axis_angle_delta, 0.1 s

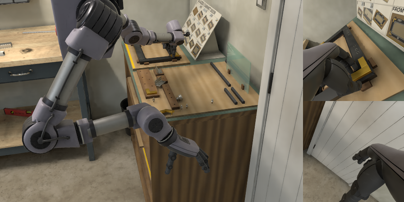R 257 -318 93, -1 -10 -100, 100 5 -2, 96, tips 15 -12 123, 26 105 124, 5 106 125, -16 106 122, -40 102 103. L 452 700 54, 2 1 -100, 2 -100 -1, 27, tips 15 -26 124, 22 -68 126, 5 -68 125, -12 -41 59, -28 -39 53. Base. Camera 31 -1135 843, 13 85 -51, 98 -18 -4

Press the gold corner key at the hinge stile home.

left position: 0.0 0.0 0.1; gripper: 2.9; thumb: 0.0 0.1 0.0; index: 0.1 -0.1 0.0; middle: 0.0 -0.1 0.0; ring: 0.0 0.1 0.6; little: 0.0 0.1 0.5
base: 0.0 0.0 0.0
